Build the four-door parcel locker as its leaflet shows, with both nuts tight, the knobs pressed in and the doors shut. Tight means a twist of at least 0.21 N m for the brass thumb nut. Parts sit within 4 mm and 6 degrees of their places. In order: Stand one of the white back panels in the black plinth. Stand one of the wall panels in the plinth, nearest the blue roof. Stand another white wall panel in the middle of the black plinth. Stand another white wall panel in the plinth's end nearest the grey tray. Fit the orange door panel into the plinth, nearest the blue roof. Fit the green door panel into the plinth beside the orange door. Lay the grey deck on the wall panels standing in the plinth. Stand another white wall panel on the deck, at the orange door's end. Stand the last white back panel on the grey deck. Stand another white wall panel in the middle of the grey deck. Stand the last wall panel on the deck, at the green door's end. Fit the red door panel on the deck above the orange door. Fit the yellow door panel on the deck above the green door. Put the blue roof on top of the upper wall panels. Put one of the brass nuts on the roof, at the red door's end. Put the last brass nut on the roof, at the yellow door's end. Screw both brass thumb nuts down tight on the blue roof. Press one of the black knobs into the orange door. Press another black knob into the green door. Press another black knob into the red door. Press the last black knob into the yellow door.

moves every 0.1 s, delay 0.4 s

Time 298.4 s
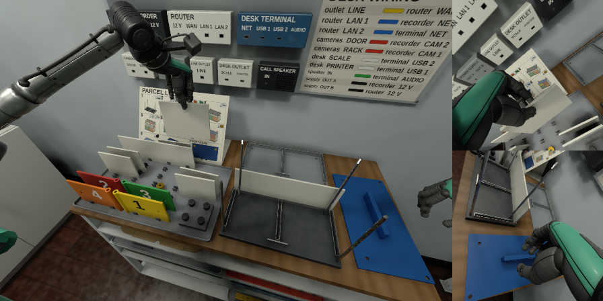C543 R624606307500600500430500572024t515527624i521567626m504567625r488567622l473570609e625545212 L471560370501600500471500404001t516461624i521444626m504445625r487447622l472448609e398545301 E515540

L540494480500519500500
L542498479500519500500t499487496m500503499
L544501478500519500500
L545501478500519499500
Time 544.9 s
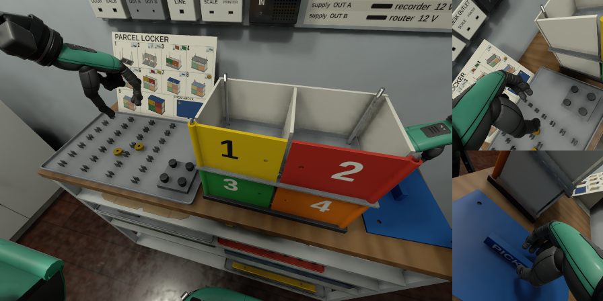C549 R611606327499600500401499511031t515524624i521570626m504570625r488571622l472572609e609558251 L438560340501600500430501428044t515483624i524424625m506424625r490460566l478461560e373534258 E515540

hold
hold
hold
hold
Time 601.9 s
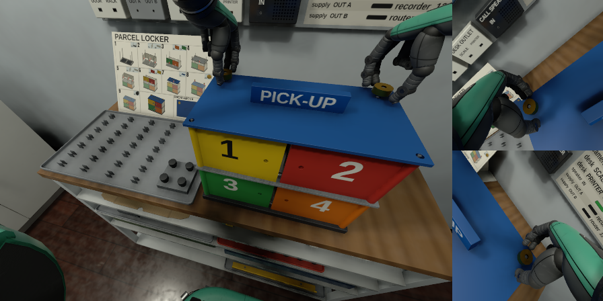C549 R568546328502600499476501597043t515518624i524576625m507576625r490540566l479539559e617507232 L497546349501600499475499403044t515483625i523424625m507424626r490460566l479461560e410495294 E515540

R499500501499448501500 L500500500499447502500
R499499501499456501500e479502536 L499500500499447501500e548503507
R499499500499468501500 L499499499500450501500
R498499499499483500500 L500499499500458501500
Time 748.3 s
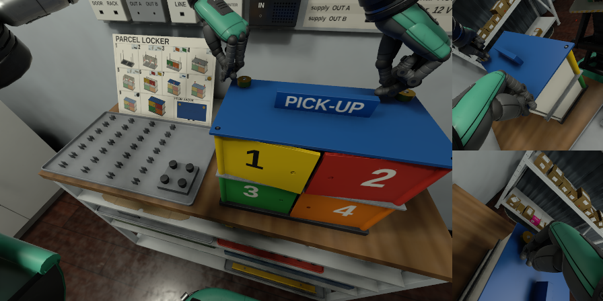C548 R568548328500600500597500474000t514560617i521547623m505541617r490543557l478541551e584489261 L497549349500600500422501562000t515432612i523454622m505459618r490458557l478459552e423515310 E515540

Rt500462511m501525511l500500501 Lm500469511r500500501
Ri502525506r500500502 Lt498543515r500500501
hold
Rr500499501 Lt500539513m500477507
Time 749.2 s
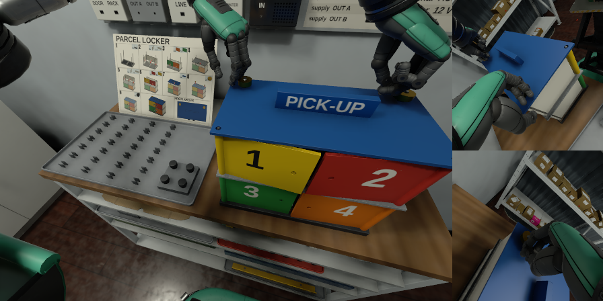C548 R569548328500600500597500474000t515558614i522550619m505546614r490541565l478539560e584489261 L497548350501600500421501562026t515472624i524427625m505436622r490460566l479461559e423515310 E515540

L504502496m503475504
Lm503475504
L505503495500502501500m502474503
L505503495m502472503
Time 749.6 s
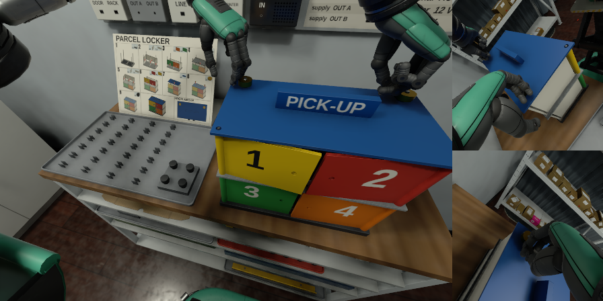C548 R569548328500600499597500474000t515558614i522550619m505546614r490540566l478539560e584489261 L497548350501600500421501561039t515482625i524424625m506433623r490460566l479461559e423515310 E515540

Lm502471503
Lm502470503
Lm501469503
Lm501468503
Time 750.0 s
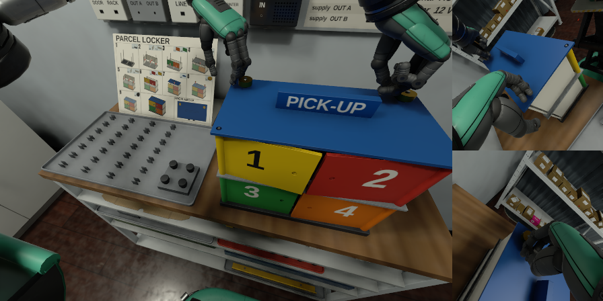C548 R569548328500600499597500474000t515558614i522550619m505546614r490540566l478539560e584489261 L497548350502600500421501561040t515483625i524424625m507431623r490460566l479461559e423515310 E515540

L506503494m501467502
Lm501467502
Lm502466501
Lm502466501
Lm502465501
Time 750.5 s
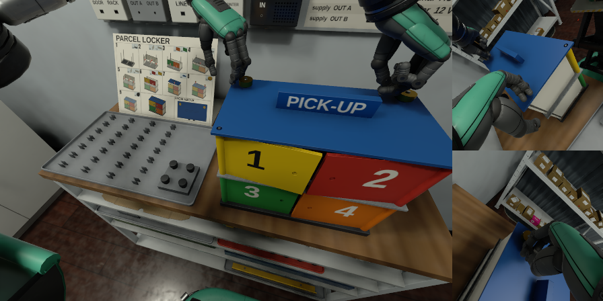C548 R569548328500600499597500474000t515558614i522550619m505546614r490540566l478539560e584489261 L497548350502600500421501561041t515483625i524424625m506429624r490460566l479461559e423515310 E515540

Lm502464500
hold
hold
Lm501464500
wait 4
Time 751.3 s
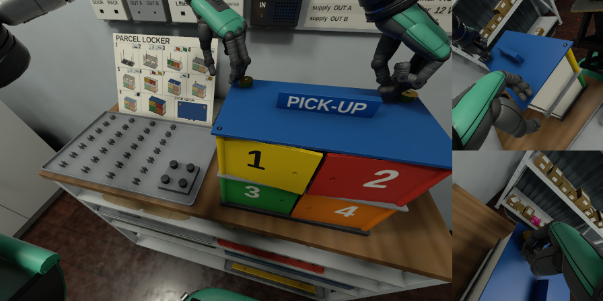C548 R569548328500600499597499474000t515558614i522550619m505546614r490540566l478539560e585489261 L496548351502600500421502561043t515483625i524424625m506427625r490460566l479461559e423515309 E515540

hold
Lm502464500
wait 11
R503500498501498500500 L508503493500500502500
R503500498500488500500 L508503493500491502500
R503499498500476501500e511494486 L508503493500479502500
R503499498500462501500 L509503494500464501500m500465500e469496485
R503500499501452501500 L509504496500454501500e465492480
R504501500500447501500 L509505497500449501500e467488477
R504502500500445501500 L509506498500448501500m498472500
R503501500500445500500 L506504500500447501500m499502500
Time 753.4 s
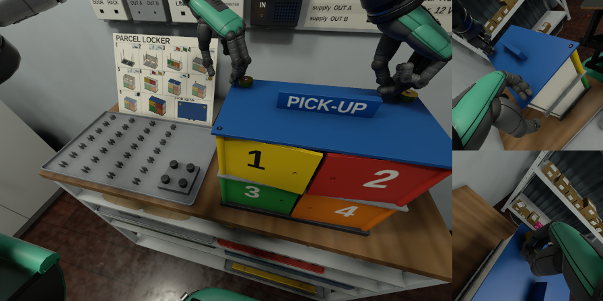C548 R569548328500600499599500490000t515558614i522550619m505546614r490540566l478539560e587488258 L496547350501600500413501549043t515483625i524424625m508425625r490460566l479461559e420515308 E515540

R501500500501445500500e538524466 L504502500500447500500i501490502m499525501
R500499500501445501500 L502501499500447500500i501489502m500528500
R500500499500445501500 L501499498500447500500i500498501m500520499e510469490
R500500499500445501500 L501499499501447500500i500501500
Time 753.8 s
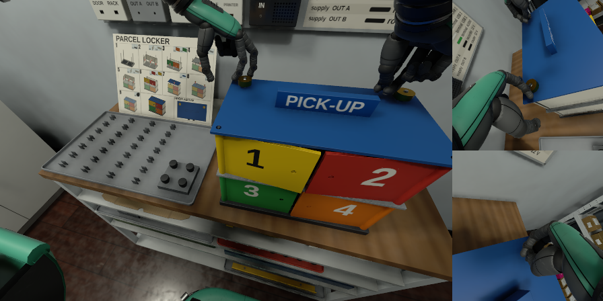C548 R569548328500600499582501557000t515558614i522550619m505546614r490540566l479539560e600489246 L497548350500600500401500484055t515483625i523432624m507393625r490460566l479461559e406511300 E515540

R501500501501446501500e516527490 L501500500501447501500
R502501502501447501500 L500500501501448501500
R501501502500447501500 L500500501500448501500e541481509
R500500501499447501500 L500499501500448500500i500501500
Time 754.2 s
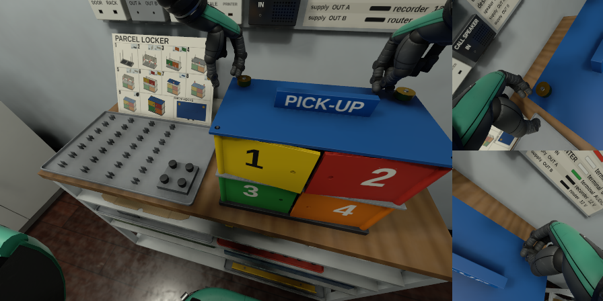C548 R568548328501600499518501598000t515558614i522551619m505546614r490540566l479539560e613500234 L498548349501600499438499422047t515483625i524421626m506421626r490460566l479461559e405502295 E515540

R500500500499446501500 L500499501500448500500
R500501500499445502500e488509535 L500499500500447501500e551490507
R499500501499445502500 L500500499500447501500e552493506
R499500501500453501500 L500500500500447501500e551497504
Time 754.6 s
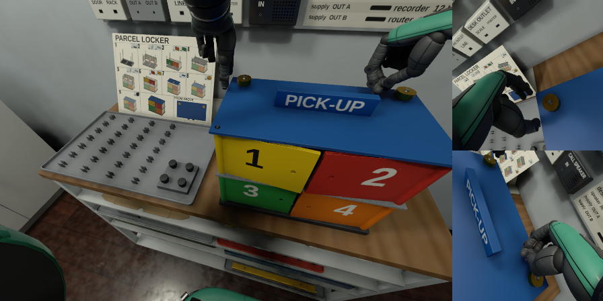C548 R568548328501600500446501584000t515558614i522551619m505546614r490540566l479539560e617509234 L497548349501600499506499400044t515483625i524423626m506423626r490460566l479461559e418491296 E515540

R498500500500464501500 L500500501500448501500
R499501500499479501500 L502501501500455501500t507502501
L503501502500465500500t510504501e527509506
R502501501 L503502502500479500500t511508501
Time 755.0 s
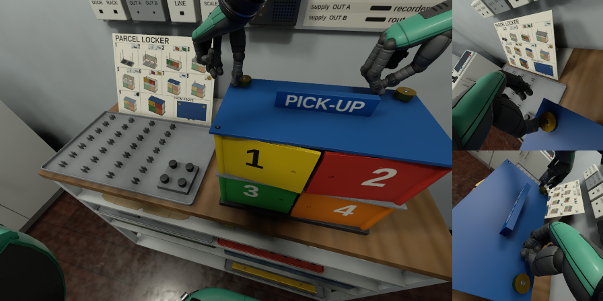C548 R568548329501600500403501524000t515558614i522551619m505546614r490540566l479539560e613513247 L497548349501600500571499430044t512482624i524424626m506424626r490460566l479461559e437487299 E515540

Lt513511502
Lt506510501
Lt502510501
L501500499t499508500
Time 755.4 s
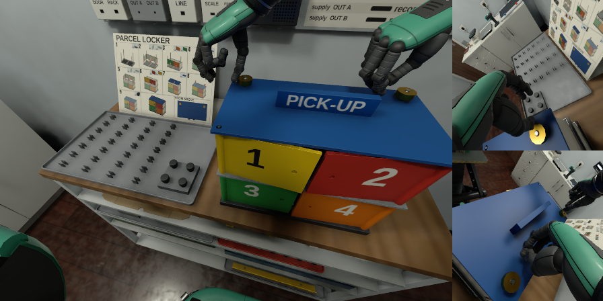C548 R568548329499600500401499490000t515558614i522551619m505546614r490540566l479539560e609514255 L497548349501600500599499484036t508475623i524424626m506424626r490460566l479461559e451489301 E515540

Lt496504500
R500499499 Lt495503500
R499499499 Lt494502500
Lt493501500
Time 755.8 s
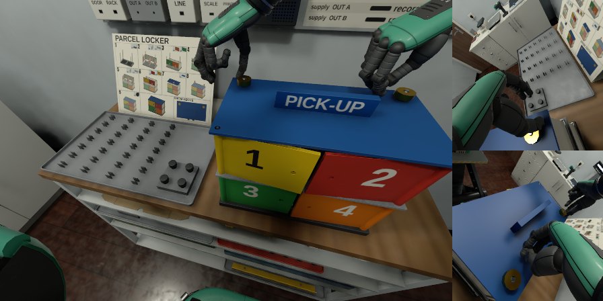C548 R568548329499600500400499490000t515558614i522551619m505546614r490540566l479539560e608514255 L497548349501600501600499491045t522484625i524424626m506424626r490460566l479461559e453490301 E515540

Lt492501500
Lt491500499
Lt491499499
Lt490499499
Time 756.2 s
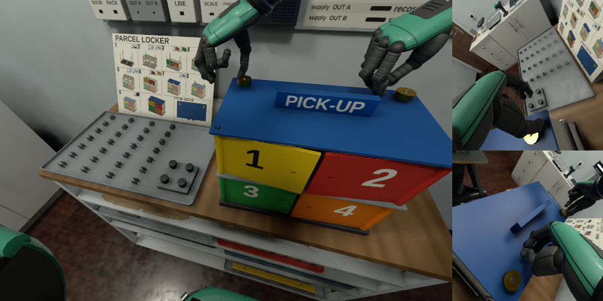C548 R568548328499600500400499490000t515558614i522551619m505546614r490540566l479539560e608514255 L497548350501600501600499492047t521486625i524424626m506424626r490460566l479461559e453490301 E515540

Lt490499499
R500499498 Lt490499499
Lt489498499
Lt489498499
Lt488497499
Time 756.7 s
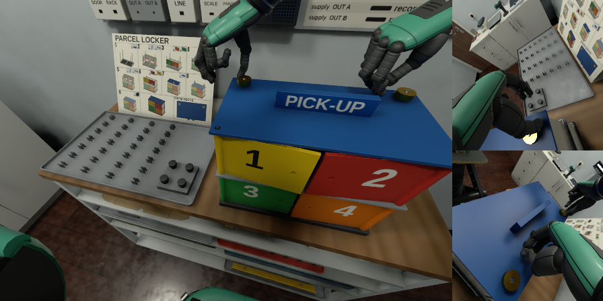C548 R568548328499600500400499490000t515558614i522551619m505546614r490540566l479539560e608514255 L498548350501600501600499492046t518485624i524424626m506424626r490460566l479461559e453490301 E515540

hold
Lt488497499
Lt488497499
Lt487496499
hold
hold
Lt487496498
Lt486496498
Lt486495498
hold
Lt486495498
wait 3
Lt486494498
hold
